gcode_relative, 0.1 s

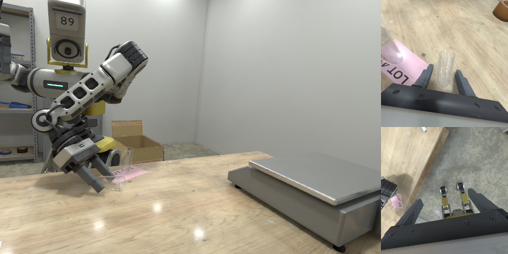R 401 45 280, 0 0 -100, 0 -100 0, 110. L 419 432 21, -9 74 -67, 99 13 0, 54. Camera 935 765 298, -96 -22 -19, -24 97 9

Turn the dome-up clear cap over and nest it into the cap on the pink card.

T2 G91 G1 X0.7 Y0.7 Z0.1 A-1.4 B0.1 C0.0 S53.6
